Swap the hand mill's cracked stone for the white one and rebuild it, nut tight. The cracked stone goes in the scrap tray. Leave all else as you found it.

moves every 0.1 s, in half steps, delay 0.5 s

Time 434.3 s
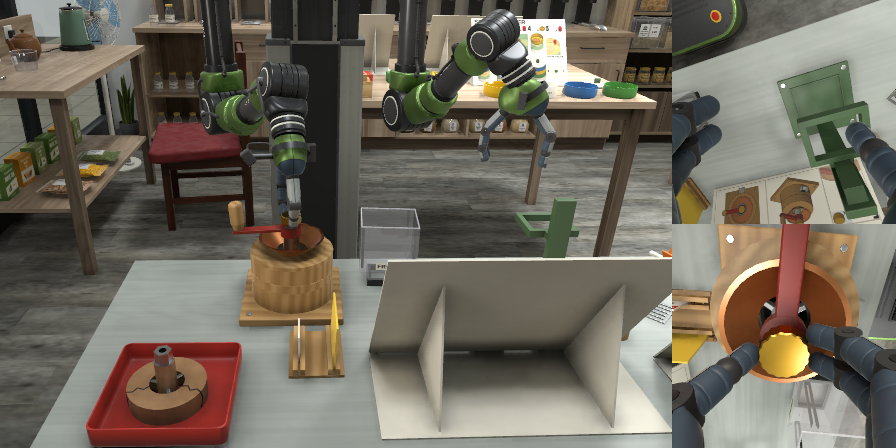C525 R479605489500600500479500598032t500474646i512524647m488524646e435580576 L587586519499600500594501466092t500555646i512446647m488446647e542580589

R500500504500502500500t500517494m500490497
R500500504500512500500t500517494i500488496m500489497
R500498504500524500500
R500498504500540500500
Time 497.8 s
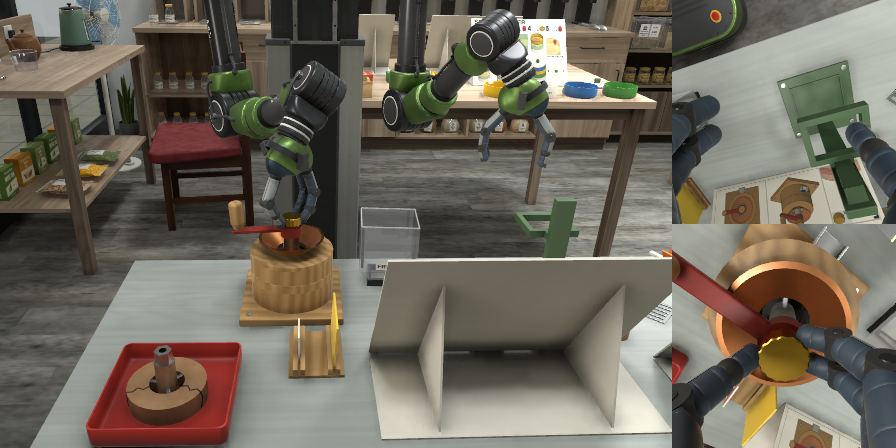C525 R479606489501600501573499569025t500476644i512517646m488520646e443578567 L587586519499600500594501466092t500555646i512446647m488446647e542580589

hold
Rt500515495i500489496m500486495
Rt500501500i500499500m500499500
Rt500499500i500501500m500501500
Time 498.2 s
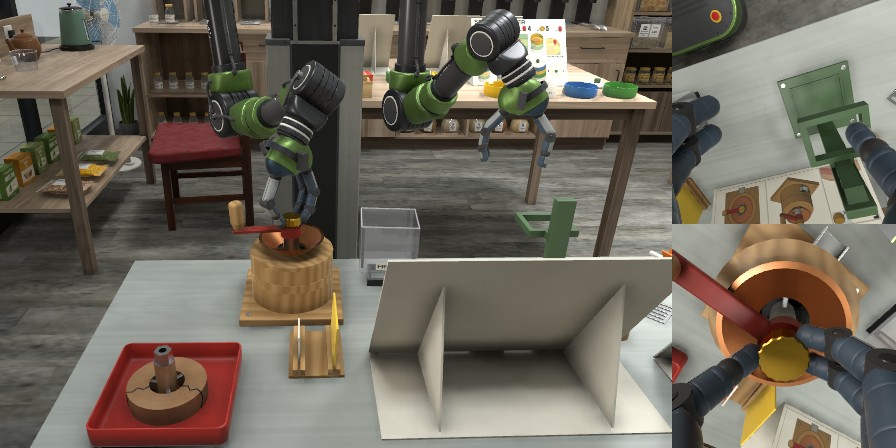C525 R479606489501600501572499570025t500476644i512517646m488520646e443578567 L587586519499600500594501466092t500555646i512446647m488446647e542580589

Rt500498500i500502500m500502500
Rt500497500i500503500m500503500
R499500502t500493500i500510500m500509500
Rt500491501i500513500m500509500
Rt500495501i500510500
Rt500499501
Ri500501500
R499494502t500499500i500501500m500502500
R499486502500498500500t500499500
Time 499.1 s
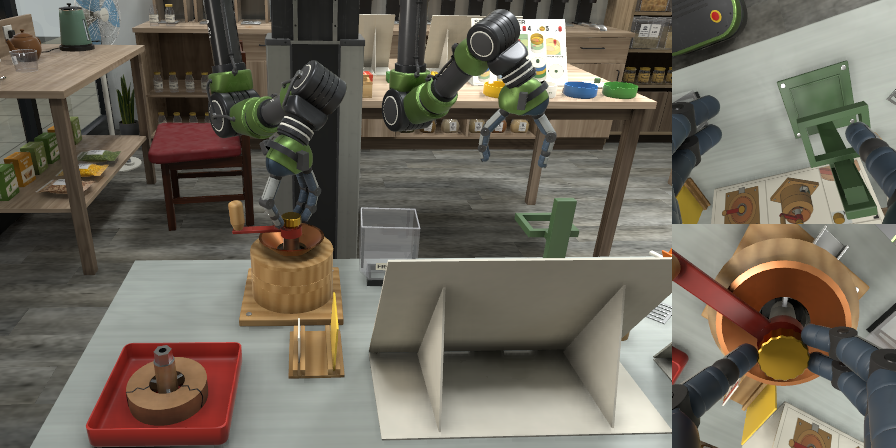C525 R479606489501600501572499569035t500472644i512522646m488525646e443578567 L587586520499600500594501466092t500555646i512446647m488446647e542580589

R499470502500494500500t500496500i500504500m500504500
R499450502500486500500
R497446501500484500500
R497462501
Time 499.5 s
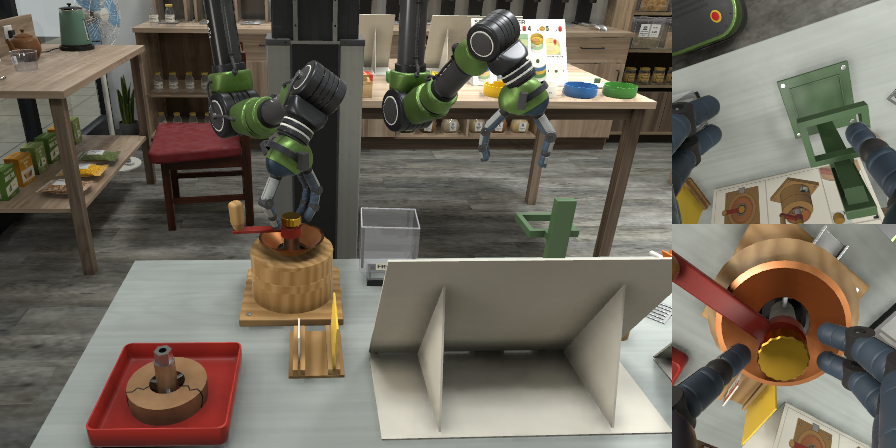C525 R479606489501600501572499569048t500467646i512532646m488532646e443578567 L587586520499600500594501466092t500555646i512446647m488446647e542580589

hold
R499494502
hold
hold
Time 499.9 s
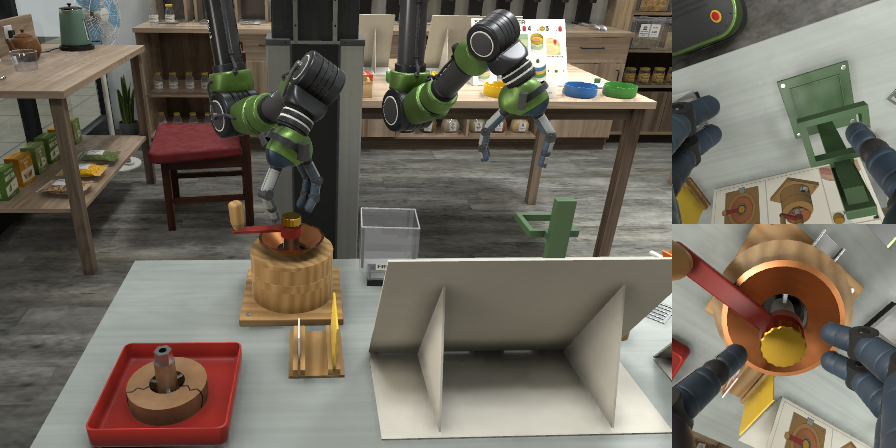C525 R479601489501600501569499572054t500464646i512535646m488535646e443578566 L587586519499600500594501466092t500555646i512446647m488446647e542580589

R499486502500494500500t500498500i500502500m500503500
R499472502499486502500t500496500i500504500m500505500
R496452502499476502500t500494500i500506500m500506500
R492440505499470502500t500496500i500504500m500503500
R482430506498470499500t500490500i500511500m500510500
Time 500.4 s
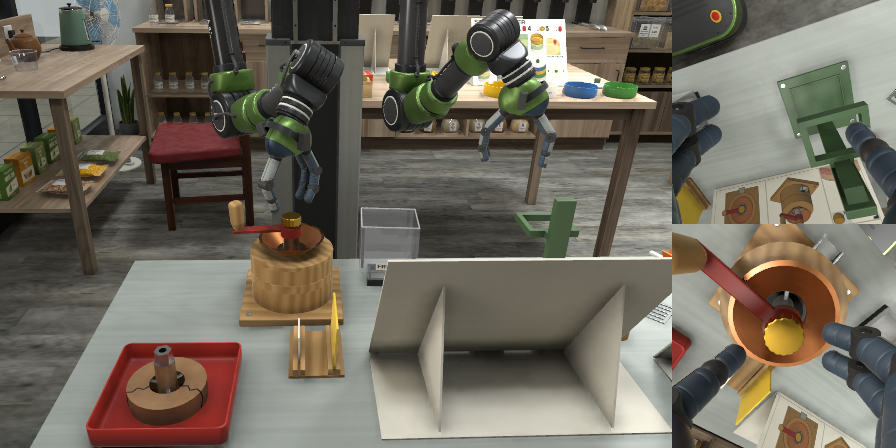C525 R479597489501600501567499575055t500463646i512535646m488535646e444578565 L587586520499600500594501466092t500555646i512446647m488446647e542580589

R471430506500472500500t500496500i500504500m500504500
R448444508500482500500t500489500i500511500m500511500
R427460509t500497500i500503500m500504500
R412476510t500489500i500511500m500511500
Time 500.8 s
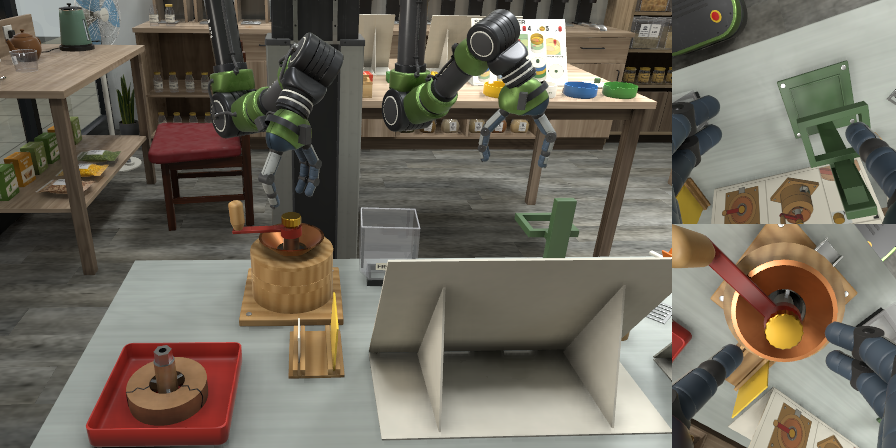C525 R479594489500600501561500579062t500460646i512539646m488539646e444578565 L587586520499600500594501466092t500555646i512446647m488446647e542580589

R409484508t500496500i500504500m500504500
R407488507500502500500t500489500i500511500m500511500
R408492505t500496500i500504500m500504500
R408492505500504500500t500489500i500511500m500511500
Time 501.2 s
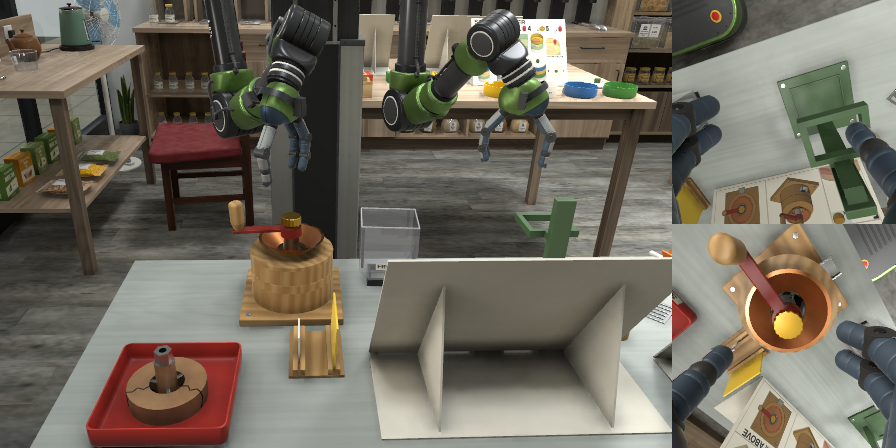C525 R474582490500600500548500588077t500453646i512546646m488546647e444578563 L587586520499600500594501466092t500555646i512446647m488446647e542580589

R408494505t500496500i500505500m500504500
R409496503499504502500t500489500i500511500m500511500
R409496503499504502500t500496500i500505500m500505500
R410498506499506502500t500492500i500508500m500508500
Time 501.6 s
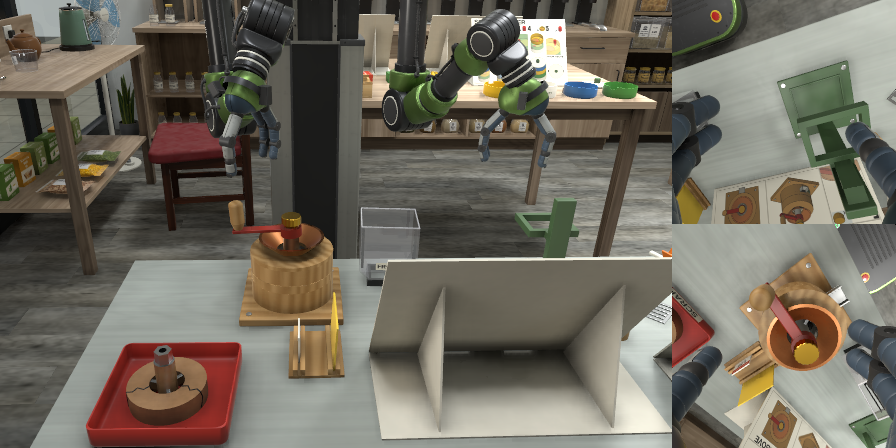C525 R459579491500600500547500588094t500444646i512555647m488555647e439579566 L587586520499600500594501466092t500555646i512446647m488446647e542580589

R411496507
R420496505500504500500t500495500i500505500m500505500
R431498505500504500500
R447498503
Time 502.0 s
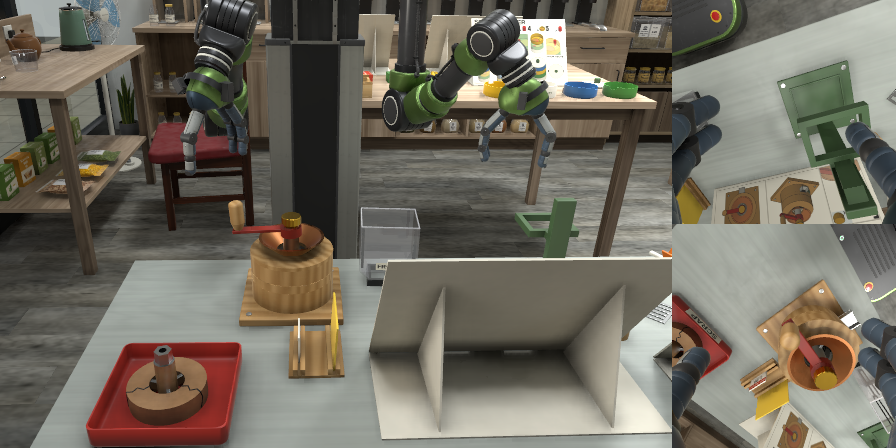C525 R444578491501600500549499587113t500434646i512564647m488564647e435579569 L587586520499600500594501466092t500555646i512446647m488446647e542580589

R460498504499504502500
R477498503
hold
hold
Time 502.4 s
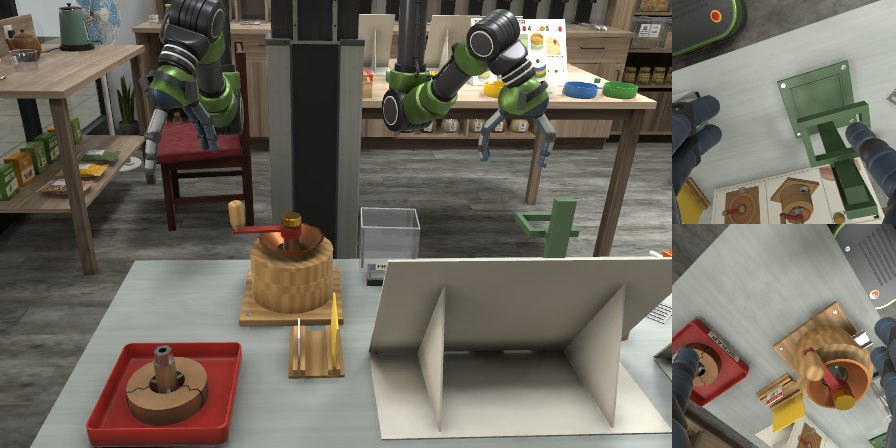C525 R429578492501600500551499586126t500426646i512573647m488572647e433579571 L587586520499600500594501466092t500555646i512446647m488446647e542580589

hold
hold
hold
hold
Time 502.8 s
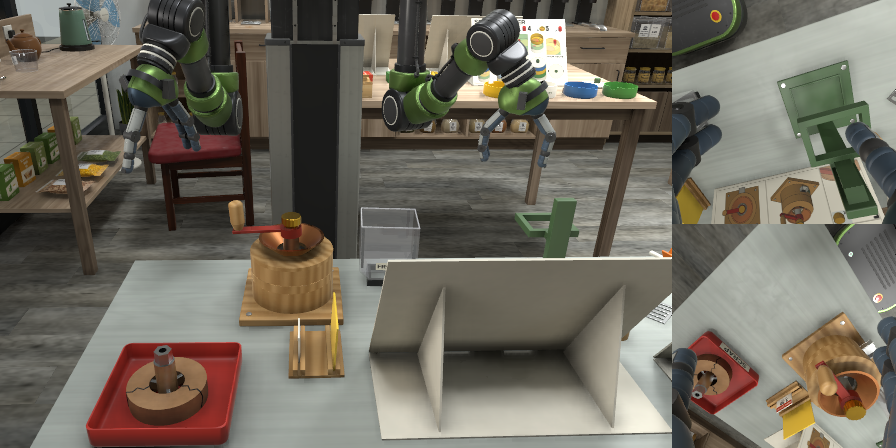C525 R421577492501600500553500585126t500425646i512574647m488574647e432579571 L587586519499600500594501466092t500555646i512446647m488446647e542580589

hold
hold
hold
hold
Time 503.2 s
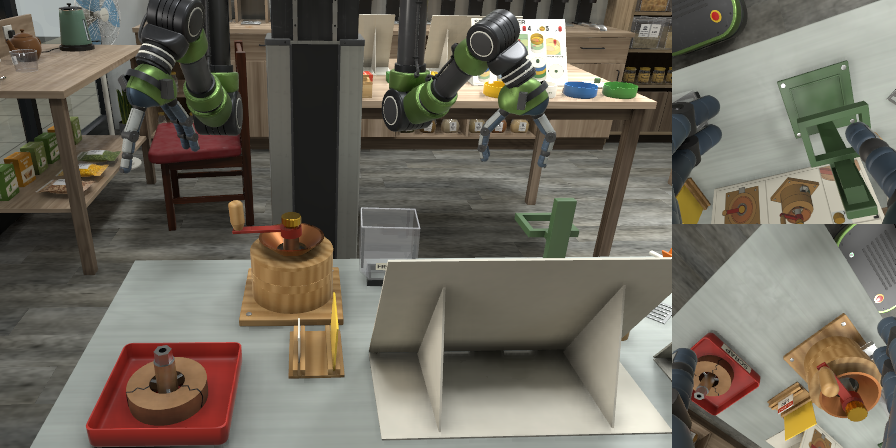C525 R421577492500600500553500585126t500425646i512574647m488574647e432579571 L587586520499600500594501466092t500555646i512446647m488446647e542580589

hold
hold
hold
hold
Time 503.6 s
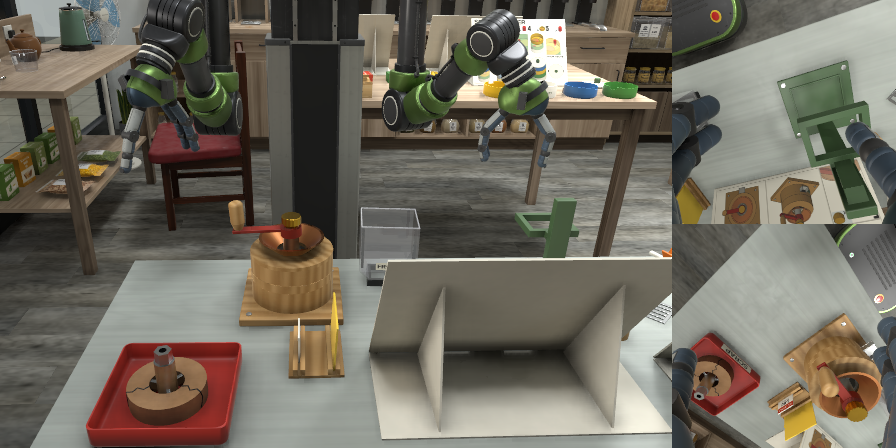C525 R421577492500600500553500585126t500425646i512574647m488574647e432579571 L587586520499600500594501466092t500555646i512446647m488446647e542580589

done
